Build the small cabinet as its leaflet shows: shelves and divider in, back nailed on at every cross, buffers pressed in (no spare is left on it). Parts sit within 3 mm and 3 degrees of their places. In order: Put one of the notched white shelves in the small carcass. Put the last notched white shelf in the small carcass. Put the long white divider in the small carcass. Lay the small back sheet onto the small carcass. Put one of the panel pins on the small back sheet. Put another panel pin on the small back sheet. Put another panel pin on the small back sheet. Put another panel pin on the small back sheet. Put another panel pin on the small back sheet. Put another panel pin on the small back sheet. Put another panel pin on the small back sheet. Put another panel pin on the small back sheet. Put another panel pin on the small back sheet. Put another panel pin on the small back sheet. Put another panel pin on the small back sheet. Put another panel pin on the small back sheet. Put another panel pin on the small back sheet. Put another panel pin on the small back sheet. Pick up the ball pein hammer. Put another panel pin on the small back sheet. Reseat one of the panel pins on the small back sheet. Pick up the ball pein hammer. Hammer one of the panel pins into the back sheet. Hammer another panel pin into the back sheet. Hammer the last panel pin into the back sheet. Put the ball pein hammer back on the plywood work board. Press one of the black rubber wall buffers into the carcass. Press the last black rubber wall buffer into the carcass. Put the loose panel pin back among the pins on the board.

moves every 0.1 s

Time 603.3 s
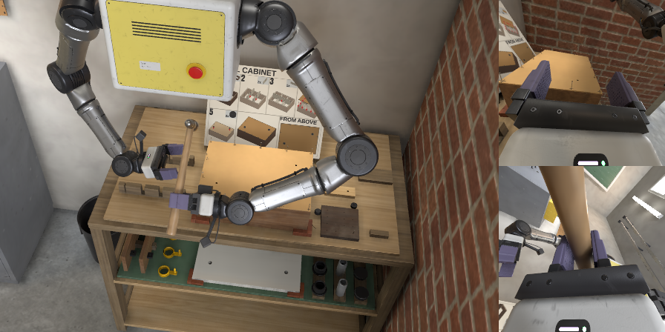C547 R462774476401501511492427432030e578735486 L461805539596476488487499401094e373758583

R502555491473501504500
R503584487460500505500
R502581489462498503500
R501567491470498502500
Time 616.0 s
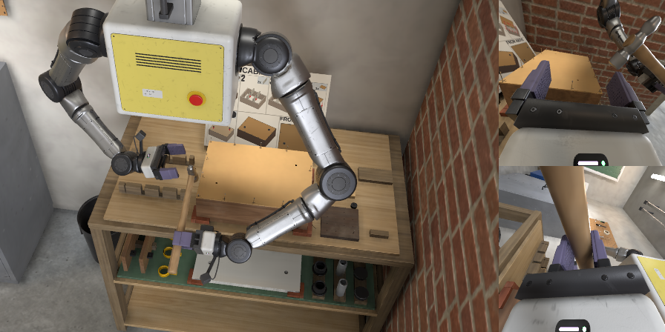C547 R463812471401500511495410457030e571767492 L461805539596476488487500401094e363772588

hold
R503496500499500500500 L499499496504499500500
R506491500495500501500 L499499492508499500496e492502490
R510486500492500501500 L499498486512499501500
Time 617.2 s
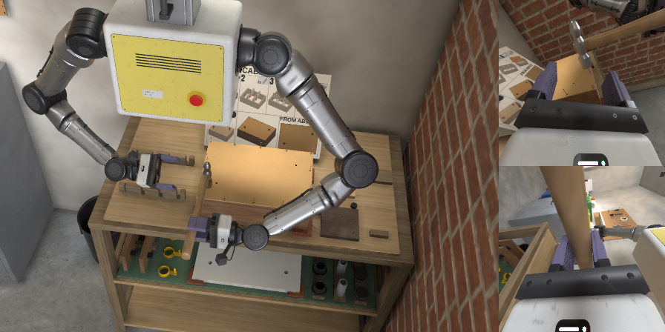C547 R473797471401500511499400497030e583759497 L459802522597487481490552415075e354773574

L498497482516499501496
L498497482516499500500
L499497482517499500496
L501497482517498500500
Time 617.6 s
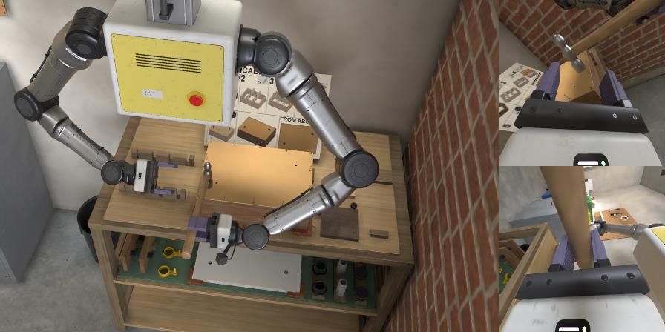C547 R473797471401500511499400498030e584759497 L459801515598491480491571430067e350772566

L503497481517498500496
L504498480517498500500
L504498480517498500497
L505498481516497499500
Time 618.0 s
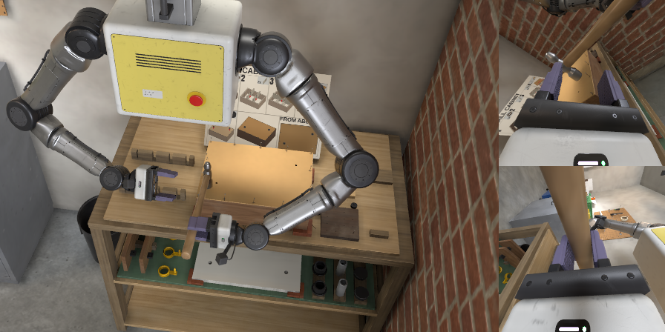C547 R473797471401500511499400498030e584759497 L460800507598496481494585448060e348773555

L505498480516497499496
L505498480517498499500
L505497480517498500496
L504497481517497500500
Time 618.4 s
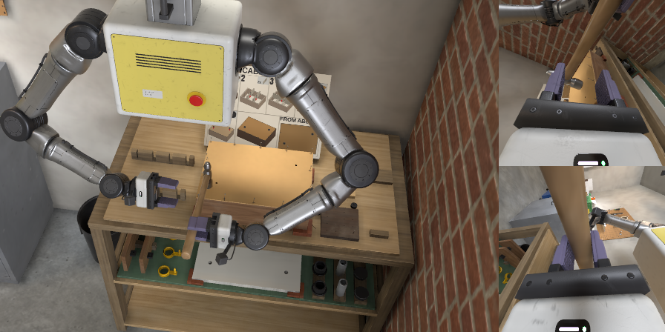C547 R473797471401500511499400498030e584759497 L462799499599498484497595470052e348772543

L504497480516497499500
L504498480517498499500
L506498482516498499500
L513498484513498500500
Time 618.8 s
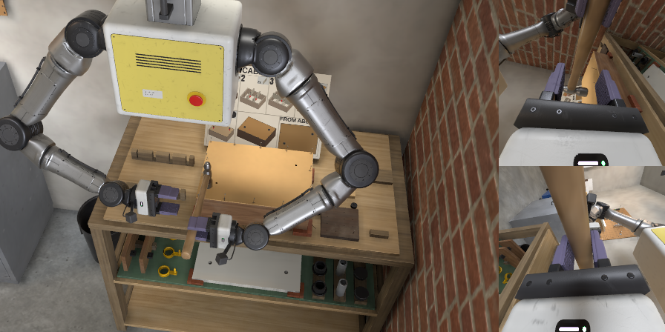C547 R473797471401500511499400498030e584759497 L464799492599500487499600493052e348771531

L520499487510498500500
R501499500 L523500492
L521500496502500500500
L512500499
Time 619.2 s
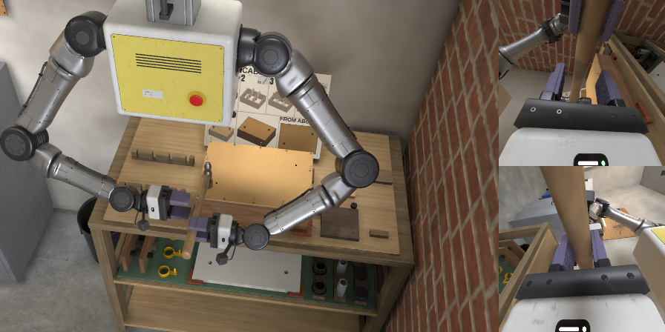C547 R473797471401501511499400498030e584759497 L473798489599501488499600500052e354773523

hold
L500500500
hold
hold
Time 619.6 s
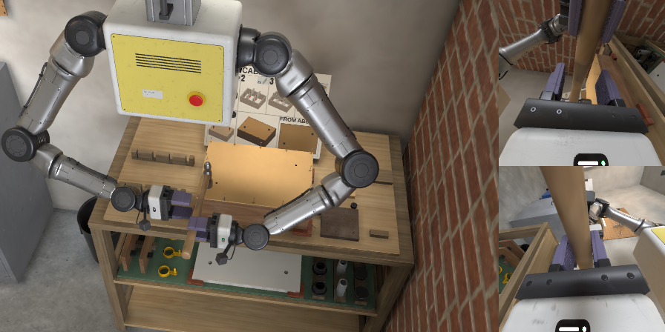C547 R473797471401501511499400498030e584759497 L473798489599501488499600499052e355773523

hold
L510500498
L521499497500500500494
L526499497
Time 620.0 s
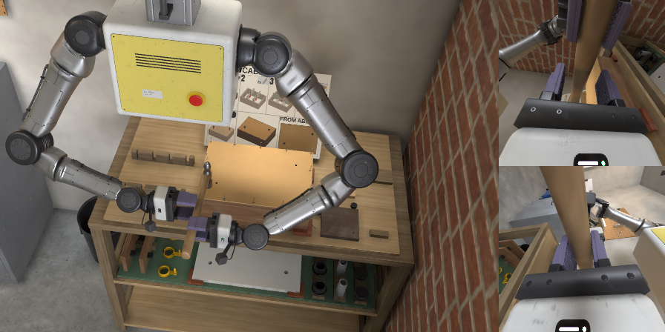C547 R473797471401500511499400498030e584759497 L479798488599501488499600499052e358775521

L522499498
L512500499
hold
hold
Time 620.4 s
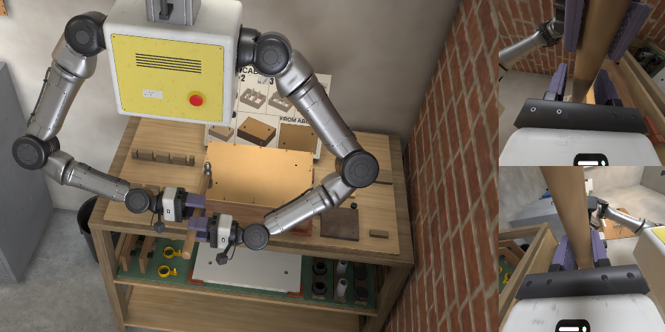C547 R473797471401501511499400498030e584759497 L483798487599501488499600499046e362776519

L500500500500500500494
hold
L501500500500500500460
hold
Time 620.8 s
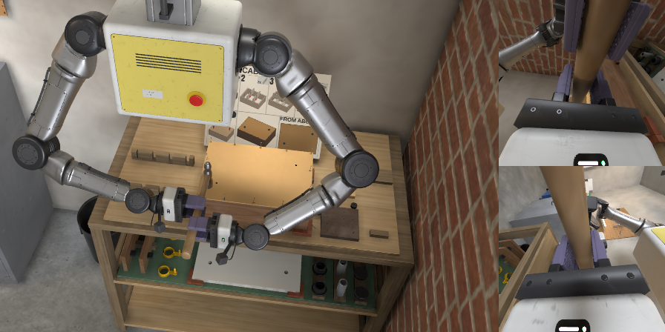C547 R473797471401500511499400498030e584759497 L483798487599501488499600500028e362776519

hold
L500499500
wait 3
R500501500503500500516
hold
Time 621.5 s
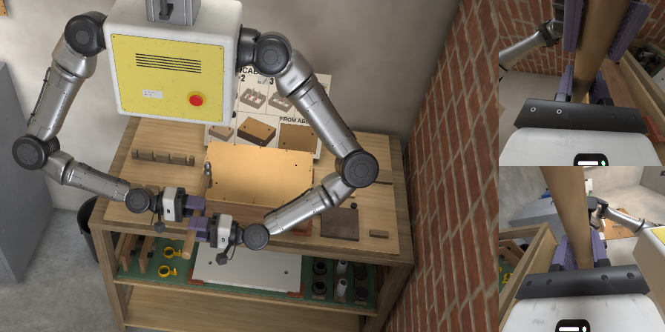C547 R473797471401500511499400497030e584759497 L483798487599501488499600500027e362776518

hold
R500500500502500500500
hold
hold
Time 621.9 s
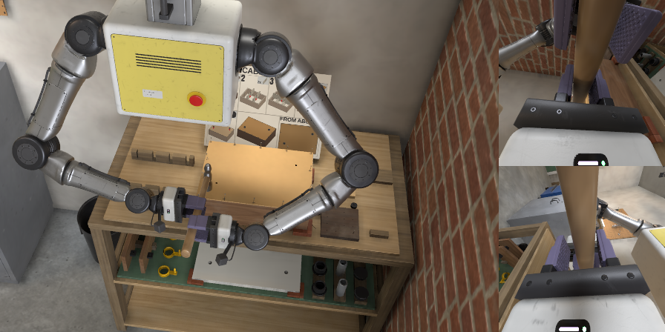C547 R473797471401500511499400495046e584759497 L483798487599501488499600498027e362776519

R500500500500500500500 L500499500
R500500500499500500500
R497500497497500500500
R490499492496500500500
R484499487497500501500
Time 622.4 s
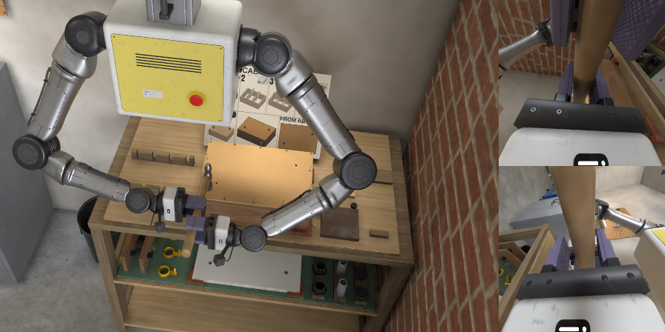C547 R471797469401500511500400500046e582760496 L483798488599501488499600498027e362776519

R481499485
R485500489
hold
R499500499
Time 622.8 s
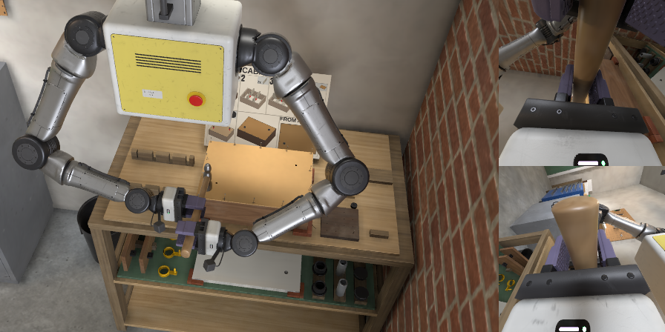C547 R466797465401500511500400500046e577762492 L483798487599501488499600498027e362776519

R501500500
hold
hold
R499499500499500500500
R498498500498500500460
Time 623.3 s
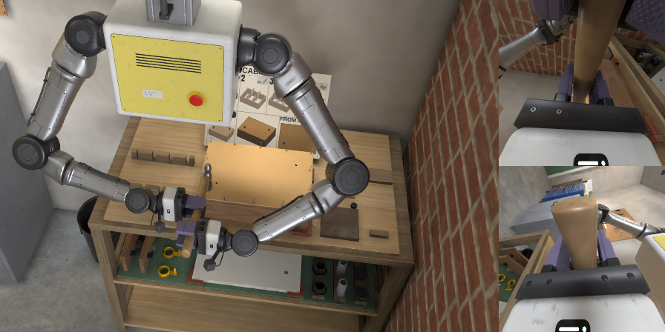C547 R466797465401500511500400501046e577762492 L483798488599501488499600498027e362776519

R498498500498500500460
R499499500499500500460
R500500500500500500460
R501500500500500500465
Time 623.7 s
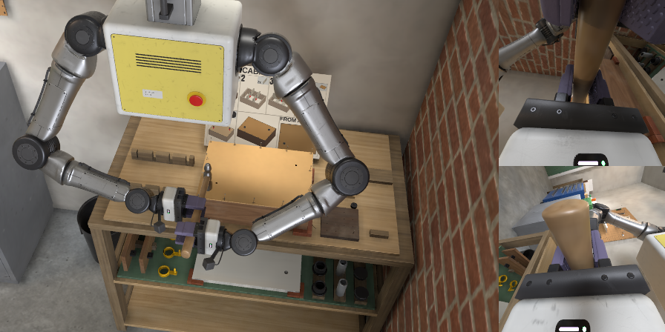C547 R465796466401500511500400502031e577762492 L483798487599501488499600500027e362776519

hold
hold
R500501500
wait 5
L500499500500500500529
hold
hold
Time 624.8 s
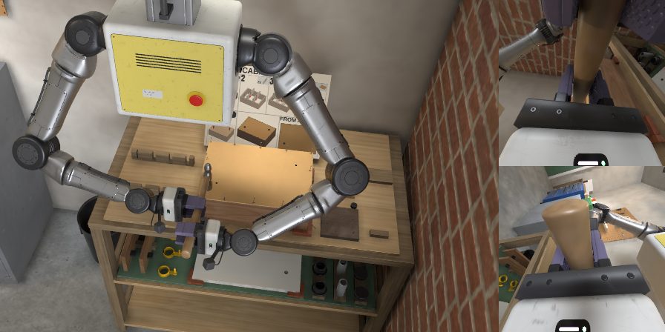C547 R465797466401500511500400503031e577762492 L483798488599501488499600499030e362776518

hold
hold
hold
hold
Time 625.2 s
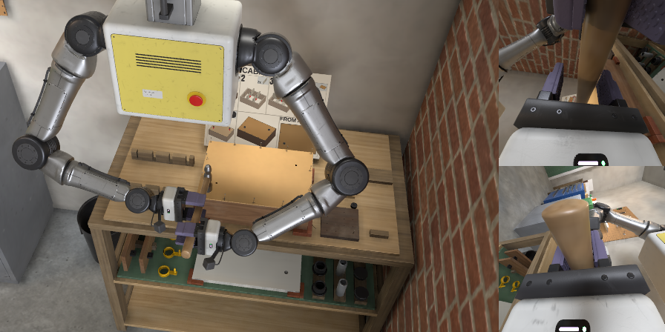C547 R465797466401500511501400504031e577762492 L483798487599501488499600500056e362776518

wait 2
R500499500504500499500
R500499500506500499500
R500499500506500499500
R500500500506500499500
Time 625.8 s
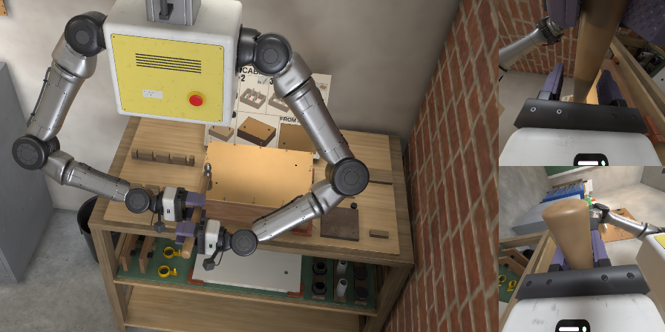C547 R465797466401500511501400502031e577762492 L483798487599501488499600500056e362776518

R500500500506500499500
R500499500506500499500
hold
hold
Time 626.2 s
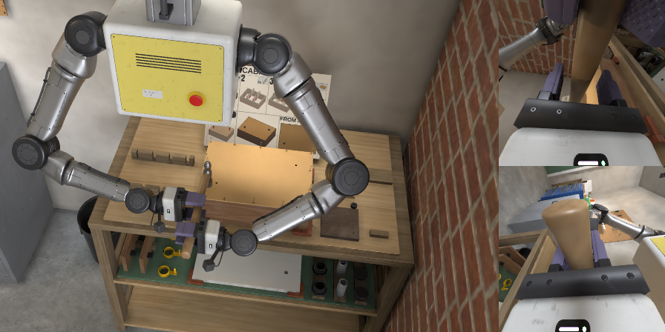C547 R465797466401500511500400497031e577761492 L483798488599501488499600500056e362776518

hold
L492500501
L482500502500500500506
L470500502
R499500500 L464501503500500500513
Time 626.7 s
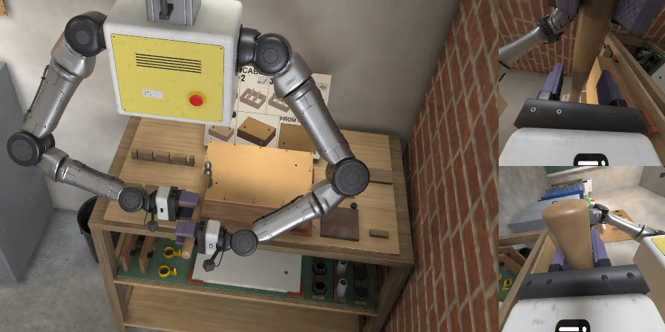C547 R465797466401500511500400497031e577761492 L477798488599501488499600500059e357774521

L462503505
L464506507500500499507
R498504500506500499500 L466510510
R496508500510500499500 L468514511500500500507
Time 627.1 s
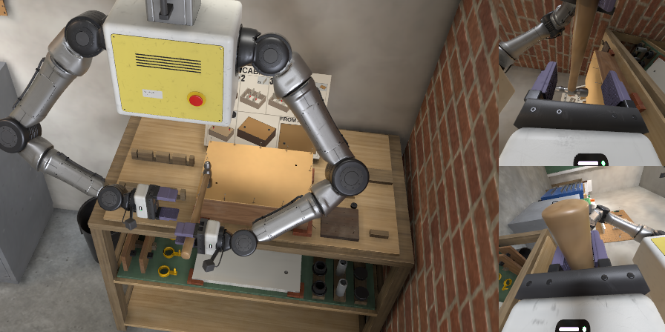C547 R465797465401500511500400497031e577762491 L463800490599501488499600500075e347769529

R494513500513500498500 L474513510
R492516500515500498500 L482509506500500500506
R492519500517500498500 L492505503
R492519500517500498500 L498502501500500500506
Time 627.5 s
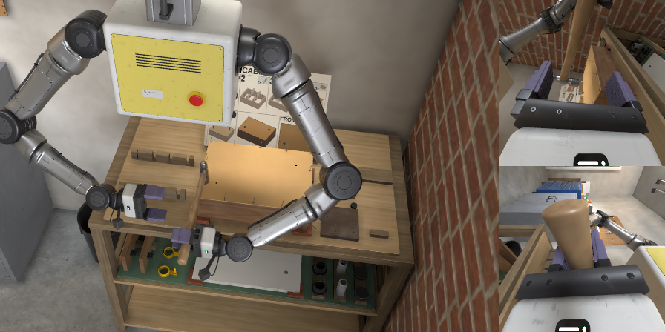C547 R462804465401499511498402479031e572764490 L454804494599501488499600500088e343767534

R492519500517500497500
R492518500516500497500
R493514499513500498500
R495510500510500499500 L500500500
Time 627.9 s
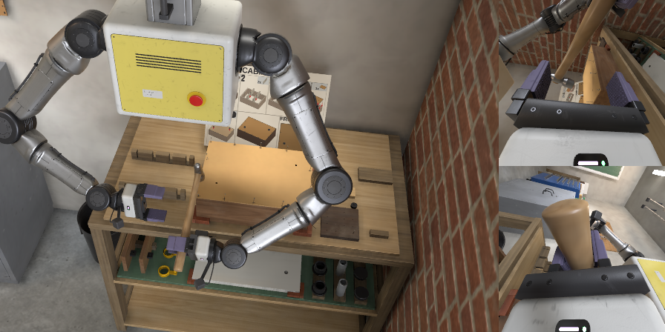C547 R459811465401500511495408460031e567767489 L454804494599501488499600500094e343767534

hold
R499501500
hold
hold
R500500500503500499500
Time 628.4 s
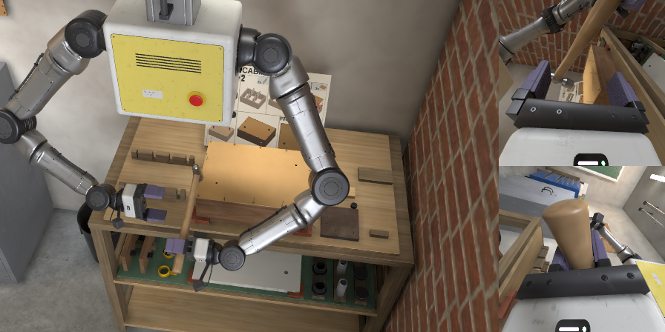C547 R458812465401500511495410458031e566768489 L454805494599501488499600500094e343767534

R500495501504500499500
R499473503508500499500
R497449506514500498500
R496435507517500498500
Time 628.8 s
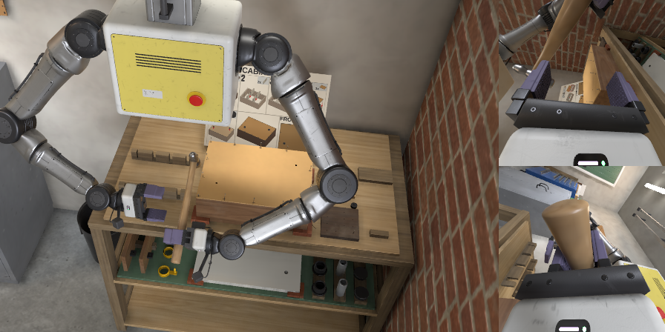C547 R457799467400501510494415447031e570764487 L454805494599501488499600500094e343767534

R497442506513501499500
R499494500488502502500
R501551494462502505500
R502585492448500506500
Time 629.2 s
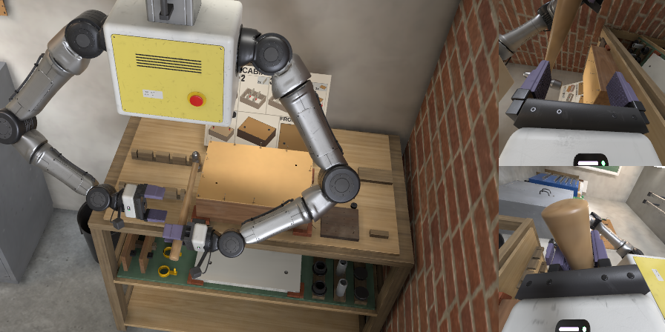C547 R457803466401499513498403476031e571763487 L454805494599501488499600500094e343767534

R502587493451498505500
R503537495483498501500
R504470497519500496500
R503423503542500494500
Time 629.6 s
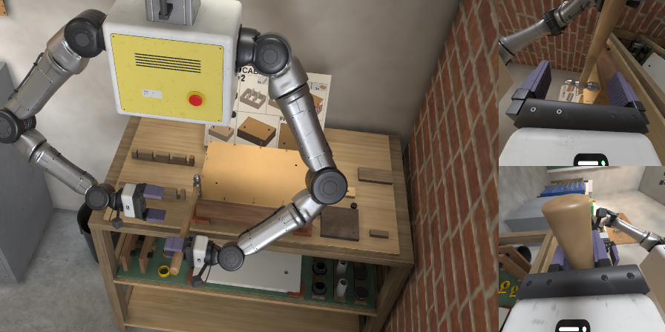C547 R458808465401500512498402482032e565770491 L453805494599501488499600500094e343767534

R499410510553499494500
R495447512533500496500
R497516503491500501500
R500571494458500505500
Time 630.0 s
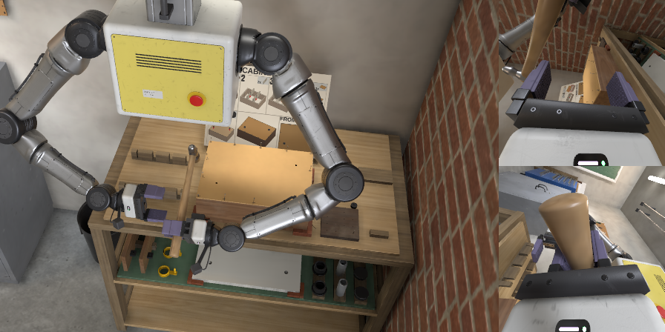C547 R457798466401500511496406465030e573760485 L454805494599501488499600500094e343767534

R501588492449500506500
R501571493461499503500
R503511495499499499500
R505453500525499496500
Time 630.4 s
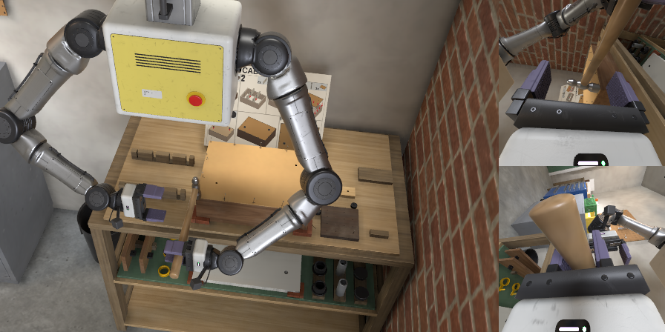C547 R457814465401499511500400491031e562773493 L453805494599501488499600500094e343767534

R503418506544499494500
R497414514551500495500
R495467510521501498500
R497535500478501503500
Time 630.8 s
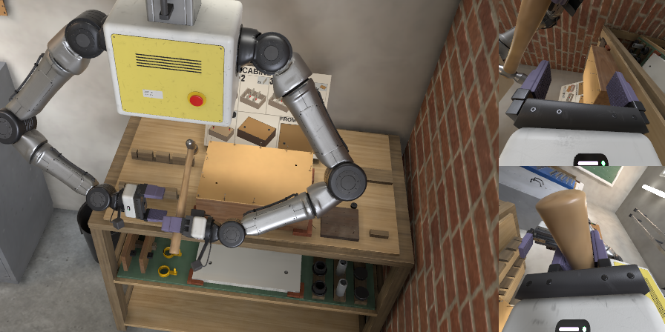C547 R457793467401501511494413452031e574758485 L454805494599501488499600499094e343767534

R501582494451500505500
R503590493447499506500
R504551493474499502500
R504483495513500497500
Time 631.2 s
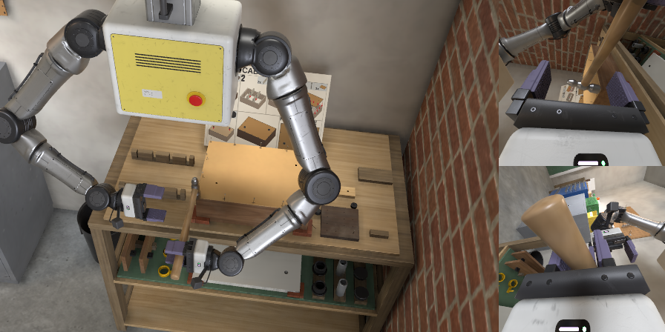C547 R457818465401499512501400500036e561774495 L453804494599501488499600500094e343767534

R504446498536499495500
R502464500537499495500
R496494503528500497500
R495506503514501499500
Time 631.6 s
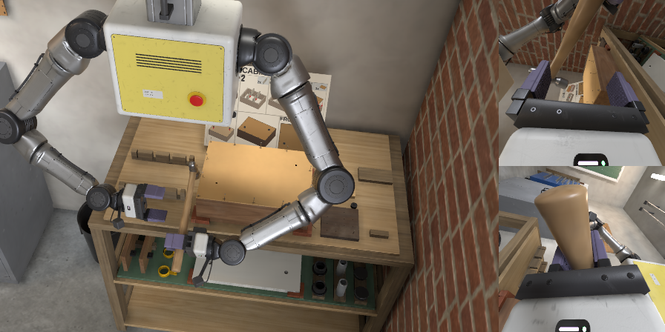C547 R458806465401501511495409459030e568766488 L454805494599501488499600500094e343767534

hold
hold
R501500500
hold
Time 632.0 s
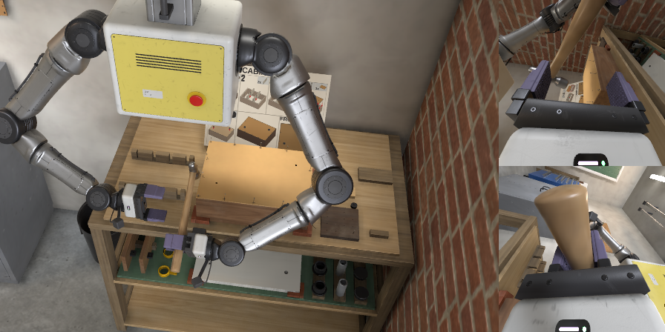C547 R458807465401500511495410457030e568766488 L454804494599501488499600500094e343767534

R499500501504499499500
R500499500
R501499500503500499500
R501491502504501499500
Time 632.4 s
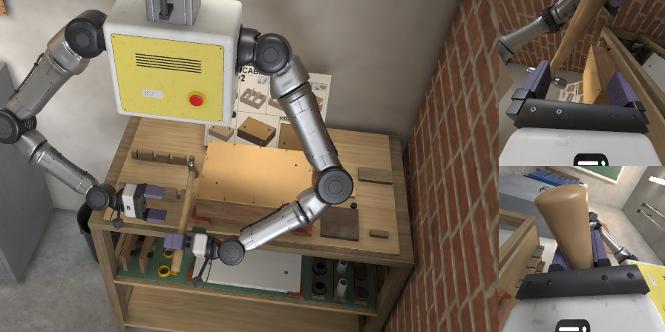C547 R457807466401501511495410456030e568766488 L454805494599501488499600500094e343767534

R502471507510500499500
R503452512515500499500
R504444514516501499500
R503452512513502499500
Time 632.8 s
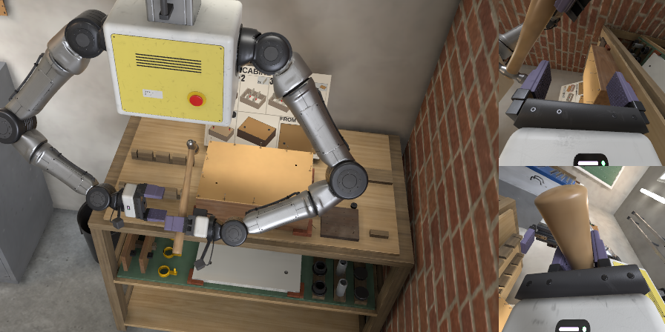C547 R459789470401501510493419441030e576759486 L454805494599501488499600500094e343767534

R501472507
R500504501495501501500
R500545494473500503500
R500576491455499505500
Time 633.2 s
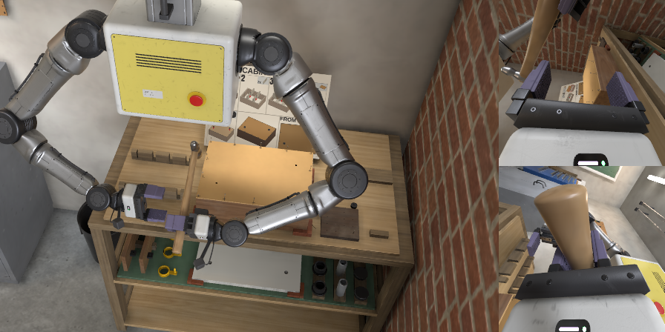C547 R459796469401500512495407463030e576759487 L454805494599501488499600500094e343767534

R500590491448499505500
R500574494458499504500e462541529
R501509495499499499500
R503447499531499495500
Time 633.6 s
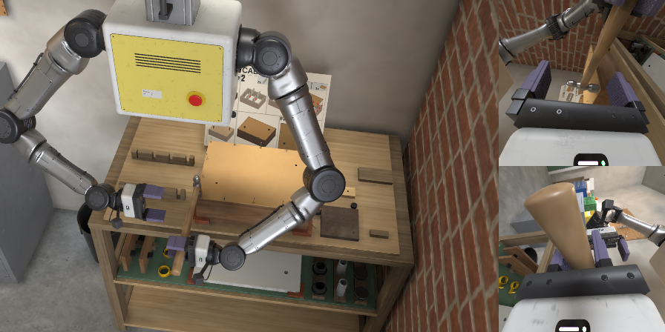C547 R458812468401500512499400490031e564773496 L453805494599501488499600500094e343767534

R502412506549499494500
R499413514552499494500
R497444513536500496500
R499483506511501499500
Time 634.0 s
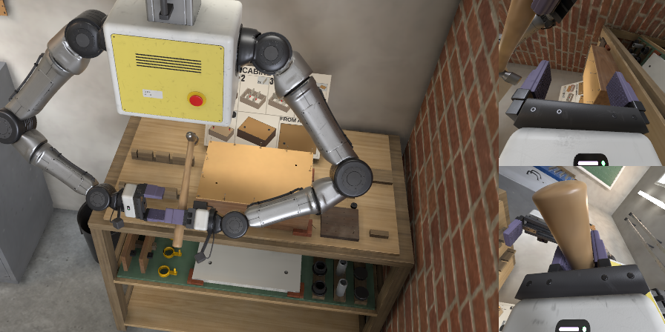C547 R459785471401501511493421439030e578756486 L454804494599501488499600500094e343767534

R501533497480501503500
R501569491458500505500
R501589490449499505500
R500585491451498505500
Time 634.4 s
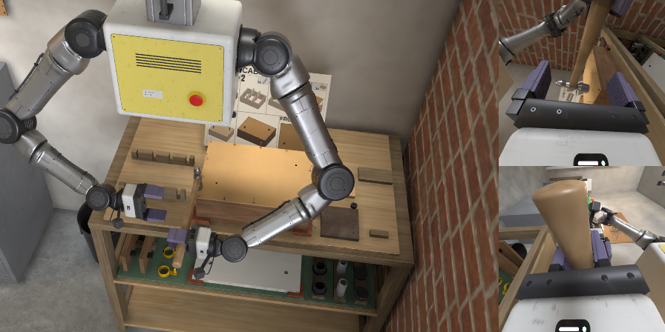C547 R459812468401499512500400496031e569769494 L454805494599501488499600500094e343767534

R501530493486498501500
R503463497524499496500
R503418503546499494500
R499407512554500494500
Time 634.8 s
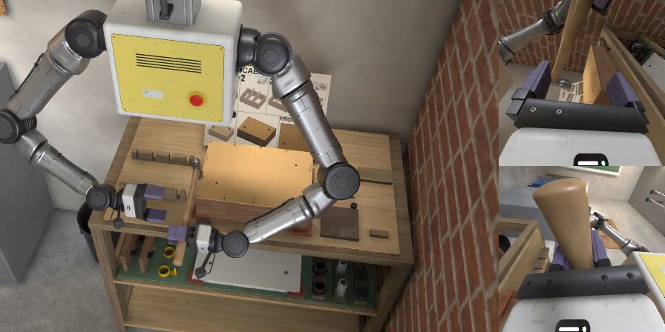C547 R460797468401500511496408462030e572766492 L454805494599501488499600500094e343767534

R496433514542500495500
hold
R501521499489500501500
R502560493464501504500
